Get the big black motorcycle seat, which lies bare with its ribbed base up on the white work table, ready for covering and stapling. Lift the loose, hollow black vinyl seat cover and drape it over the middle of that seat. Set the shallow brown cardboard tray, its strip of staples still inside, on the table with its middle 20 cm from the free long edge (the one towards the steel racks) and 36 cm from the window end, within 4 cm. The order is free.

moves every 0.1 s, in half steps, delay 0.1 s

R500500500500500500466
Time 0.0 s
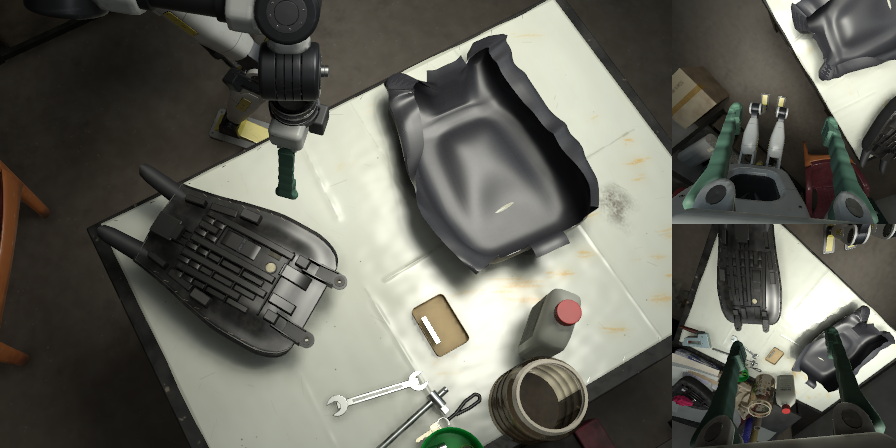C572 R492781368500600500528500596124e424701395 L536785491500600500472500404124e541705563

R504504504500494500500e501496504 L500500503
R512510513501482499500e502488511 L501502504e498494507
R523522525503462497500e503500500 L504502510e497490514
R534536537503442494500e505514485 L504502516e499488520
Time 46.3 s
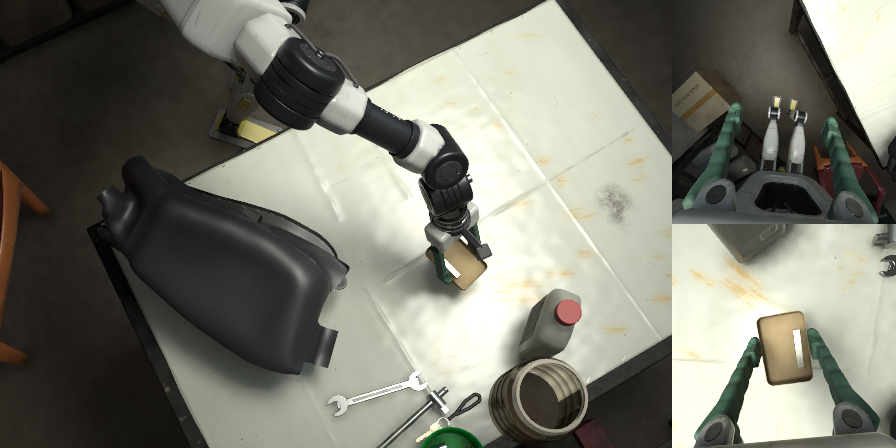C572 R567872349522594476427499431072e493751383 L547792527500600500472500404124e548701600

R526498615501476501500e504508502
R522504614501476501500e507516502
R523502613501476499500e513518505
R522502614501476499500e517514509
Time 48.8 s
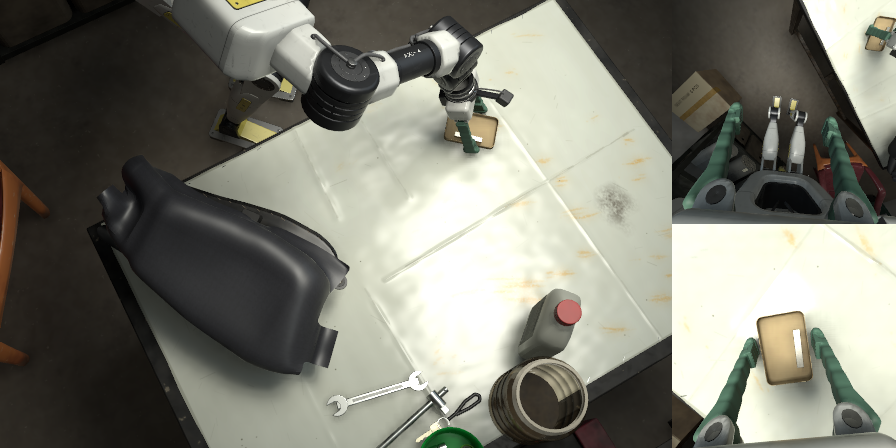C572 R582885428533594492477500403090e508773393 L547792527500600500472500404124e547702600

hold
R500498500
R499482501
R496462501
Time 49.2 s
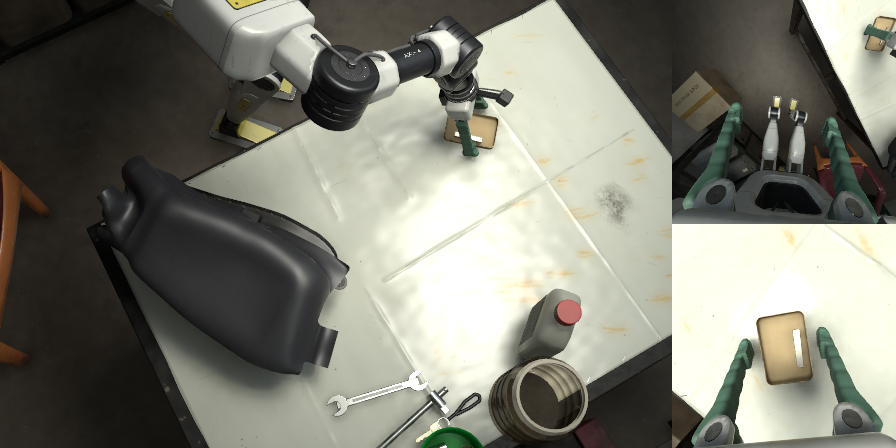C572 R582885428533594492477500403100e508773393 L547792527500600500472500404124e547702600

R484434504
R473412506e475450479
R460404507e468448475
R454410510
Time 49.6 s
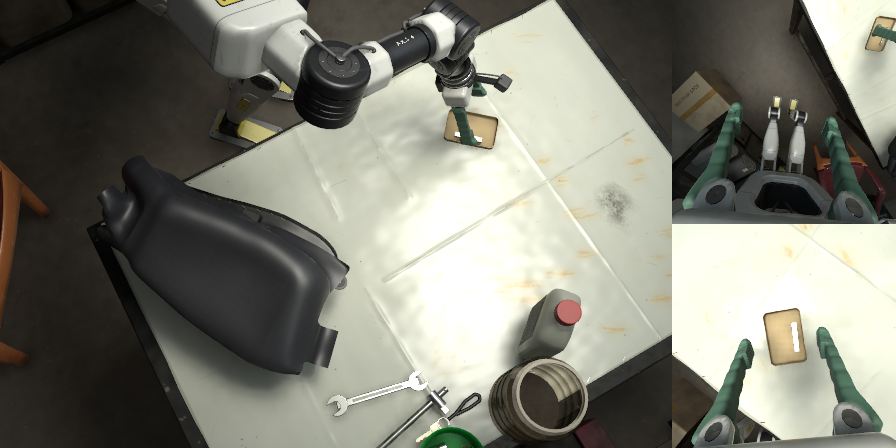C572 R578869428534594492477500403100e504765390 L547792527500600500472500404124e548701600

R460432507
R477452505
R489478502
R496494501
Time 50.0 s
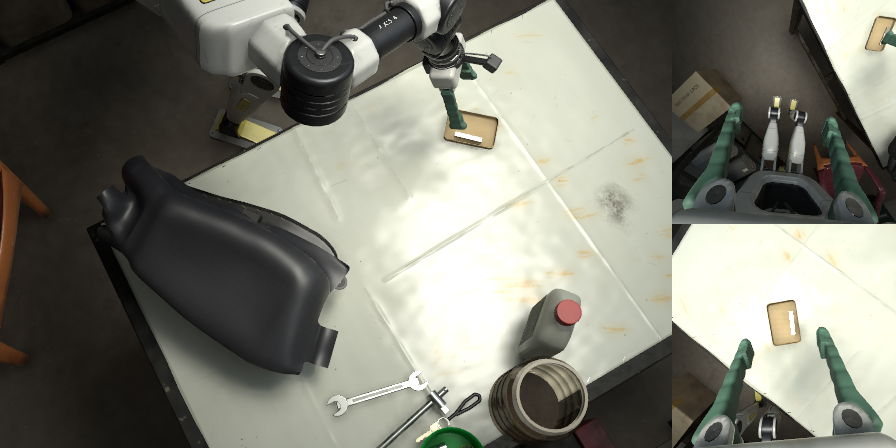C572 R571856430534594492477500403100e499756387 L546792527500600500472500404124e548701600

hold
hold
hold
hold
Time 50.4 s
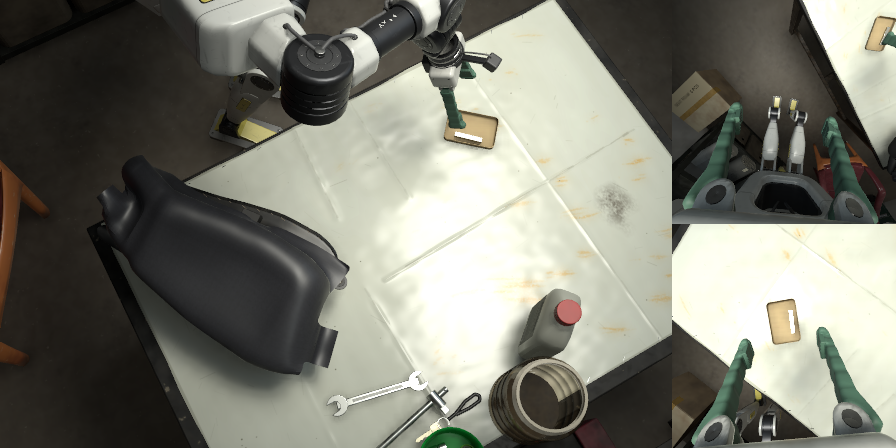C572 R570856430533594492477500403100e499755387 L547792527500600500472500404124e548701600

hold
hold
hold
hold
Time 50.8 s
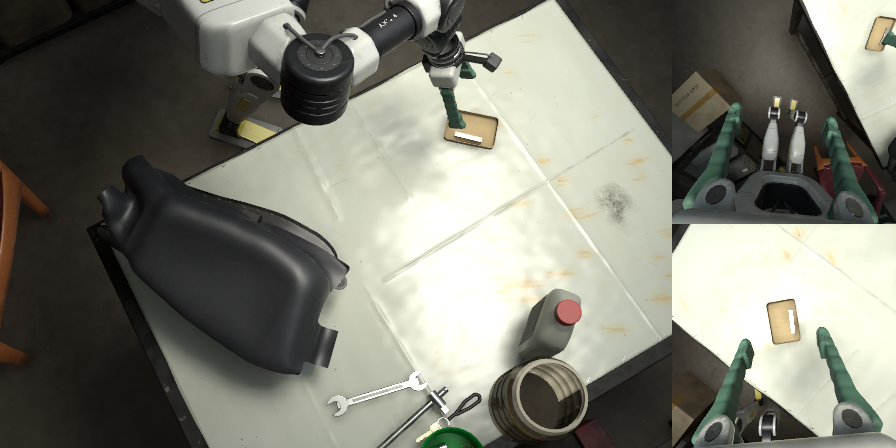C572 R570856430533594492477500403100e499755387 L547792527500600500472500404124e548701600

done
